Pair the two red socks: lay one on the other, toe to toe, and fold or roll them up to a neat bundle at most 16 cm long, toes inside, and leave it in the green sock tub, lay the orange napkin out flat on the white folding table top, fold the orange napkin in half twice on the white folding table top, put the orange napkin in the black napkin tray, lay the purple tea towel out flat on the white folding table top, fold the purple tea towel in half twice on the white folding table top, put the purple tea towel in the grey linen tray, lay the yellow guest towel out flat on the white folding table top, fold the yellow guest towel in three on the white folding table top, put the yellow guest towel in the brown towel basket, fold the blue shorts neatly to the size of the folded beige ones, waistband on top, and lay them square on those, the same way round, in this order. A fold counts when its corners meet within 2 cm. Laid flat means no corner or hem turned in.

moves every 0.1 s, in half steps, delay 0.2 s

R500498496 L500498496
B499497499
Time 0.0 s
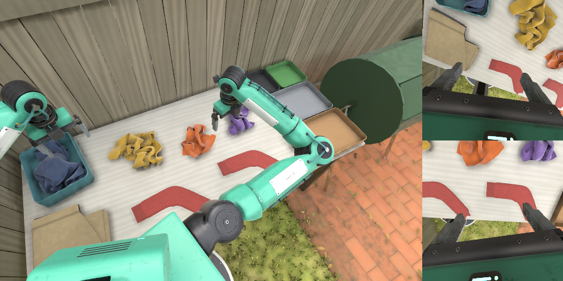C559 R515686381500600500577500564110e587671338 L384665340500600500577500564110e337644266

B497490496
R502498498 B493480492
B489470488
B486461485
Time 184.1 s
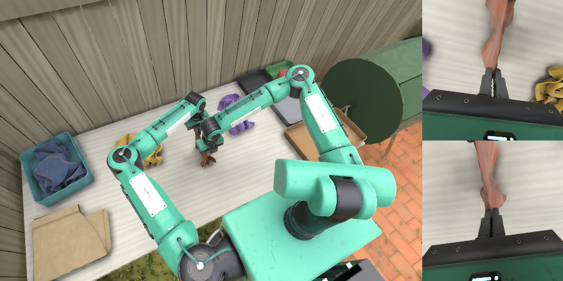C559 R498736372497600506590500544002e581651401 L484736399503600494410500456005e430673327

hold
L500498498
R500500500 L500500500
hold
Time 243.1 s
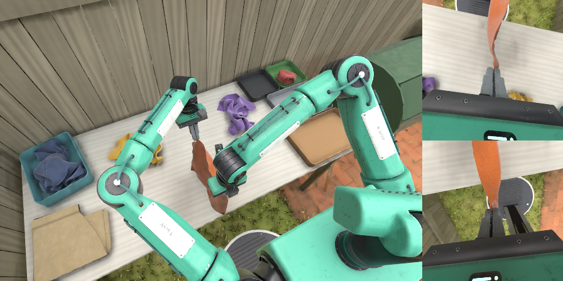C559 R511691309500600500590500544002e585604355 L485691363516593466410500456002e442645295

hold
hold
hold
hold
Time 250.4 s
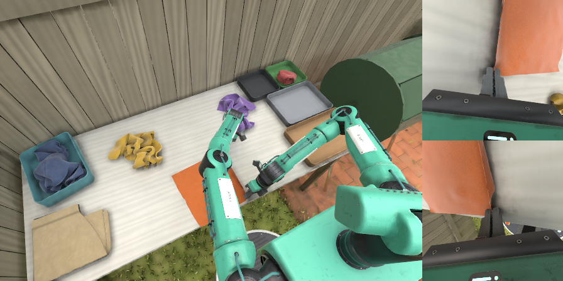C559 R542769331458588479579547539002e641690387 L513768391471585455421453461002e503687332

R498498496
R496500496 L498498496
R496500496
hold
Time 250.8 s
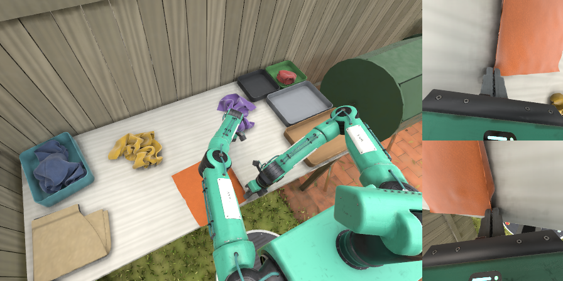C559 R542769331458588479579547539002e640690387 L513768391471585455421453461002e503687332

hold
R498498502 L498498500502502500500
R496498506 L498498504504502502500
R496498506 L498496506504502502500
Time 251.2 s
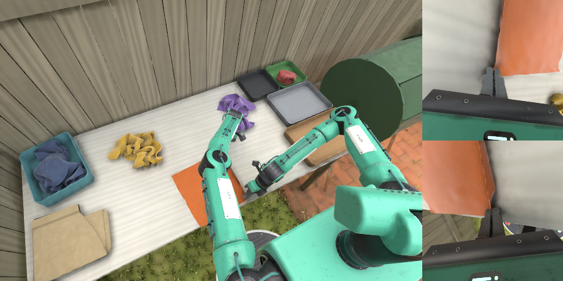C559 R542769331458588479579547539002e640690387 L512768391471585455421453461002e503687332

R496498506 L500496508504502502500
R496498506 L502498508504502502500
R498498506 L502498504504502502500
R498498504 L500498500
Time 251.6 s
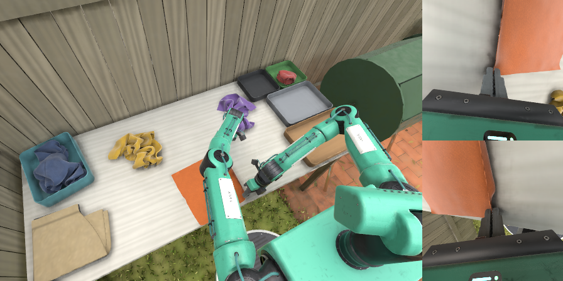C559 R541769333458588479579547539002e640689387 L512768393470586458421453461002e504687332

hold
hold
hold
R500498498500500500515 L500496498500502500514
R502496498500500500513 L500494498500502500513
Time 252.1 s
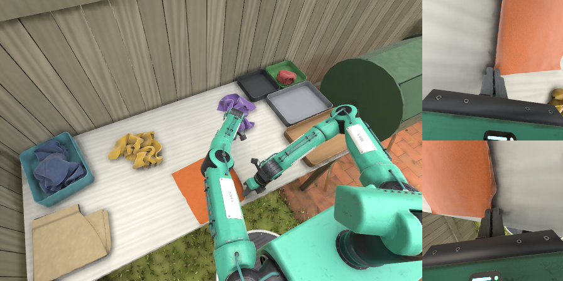C559 R541769334458588479579547539002e640689387 L512768394469586460421453461002e505687332

Re500490502 L500492498500500500500
R502496498500500500507 L500492496500498500507
R500494498 L500494496
R502494498500500500505 L502494496
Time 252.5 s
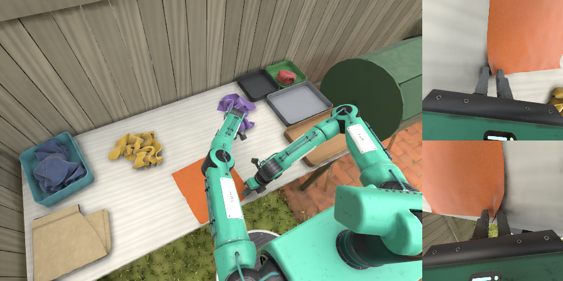C559 R541768334458588479579547539015e640688387 L513768394468586460421453461015e506686332

R508490502502500498500 L508490500504502498500
R514488504502500496500 L512486502508504498503
R518486504502500494500 L512484502510504498500
R518486506504500494503 L514482502510504498500
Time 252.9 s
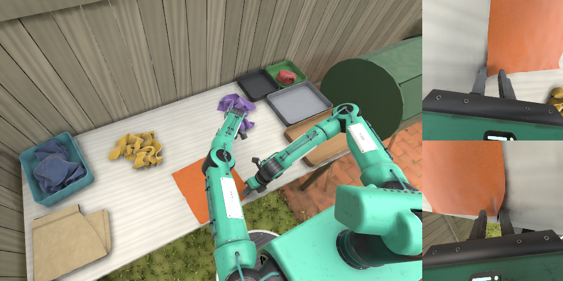C559 R542767334458588479579547539023e641687388 L514767394469586460421453461022e505685332

R516486506504500494500 L514484502510504496500
R514484502504500492508 L512484502510502496509
R502472498506500488500 L500472498512502492500
R488460492508500482508e446460511 L488460490514502486508
